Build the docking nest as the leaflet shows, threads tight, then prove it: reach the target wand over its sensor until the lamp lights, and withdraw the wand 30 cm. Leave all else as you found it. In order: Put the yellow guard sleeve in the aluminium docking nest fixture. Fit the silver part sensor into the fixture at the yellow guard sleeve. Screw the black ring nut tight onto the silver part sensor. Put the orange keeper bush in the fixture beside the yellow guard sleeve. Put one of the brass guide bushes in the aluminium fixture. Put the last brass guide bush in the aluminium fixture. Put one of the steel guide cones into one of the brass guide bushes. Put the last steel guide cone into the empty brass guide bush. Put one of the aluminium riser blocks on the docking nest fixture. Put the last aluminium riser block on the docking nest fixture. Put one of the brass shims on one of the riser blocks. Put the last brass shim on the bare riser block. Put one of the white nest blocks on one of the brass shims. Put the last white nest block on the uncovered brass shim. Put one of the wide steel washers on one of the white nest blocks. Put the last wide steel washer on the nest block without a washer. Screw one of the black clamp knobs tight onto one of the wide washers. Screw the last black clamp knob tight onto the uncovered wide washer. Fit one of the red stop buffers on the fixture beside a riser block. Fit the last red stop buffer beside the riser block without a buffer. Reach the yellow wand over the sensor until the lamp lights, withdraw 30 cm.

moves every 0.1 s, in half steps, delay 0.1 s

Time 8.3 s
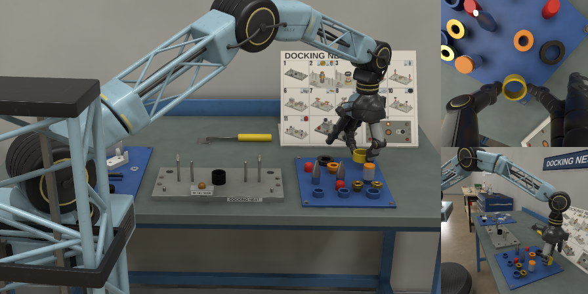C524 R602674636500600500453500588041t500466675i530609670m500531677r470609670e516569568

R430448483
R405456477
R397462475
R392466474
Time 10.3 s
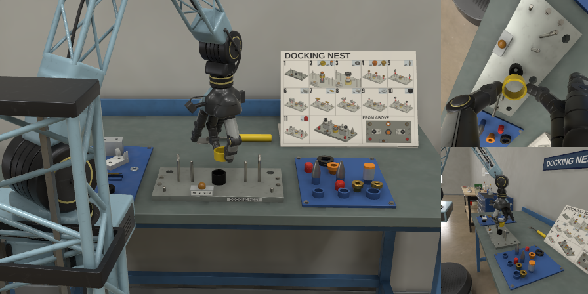C524 R503664612501600500453500588041t500466675i530609670m500531677r470609670e460511544

R490542496
R497524500
hold
hold
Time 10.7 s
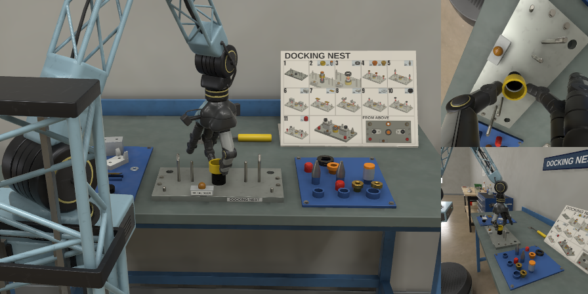C524 R501671612500600500453500588041t500466675i530609670m500531677r470609670e462514548

hold
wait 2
R501502499
R503504500
R501508501
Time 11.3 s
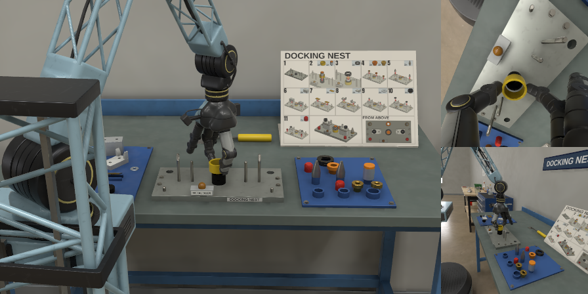C524 R501671612500600500453500588041t500466675i530609670m500531677r470609670e462514548

R500510500
R500512500
R500512500
R500512500
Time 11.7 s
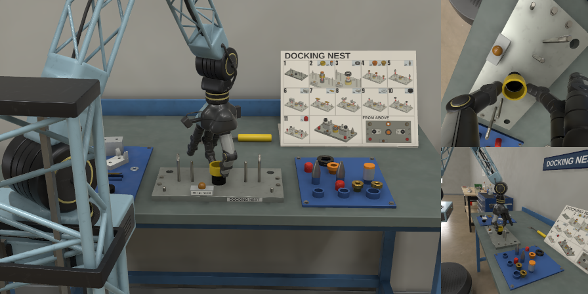C524 R501673612500600500453500588041t500466675i530609670m500531677r470609670e463514549

R499512499
R499512499
R500512500
R500512500
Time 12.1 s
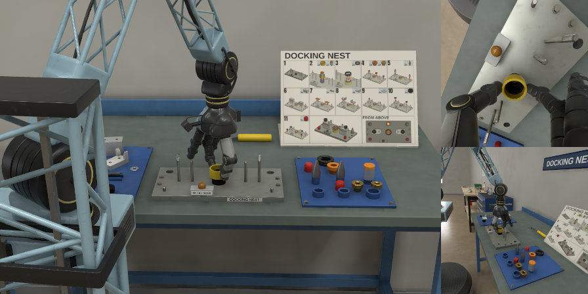C524 R501676612500600500453500588041t500466675i530609670m500531677r470609670e465515551

R500512500
R500512500
R500512500
R500512500
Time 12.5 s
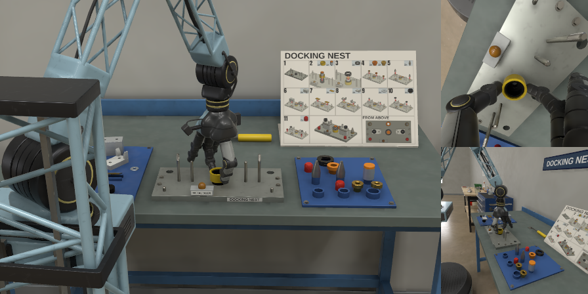C524 R502678612500600500453500588041t500466675i530609670m500531677r470609670e466517552

R500510500
R500506500
hold
hold
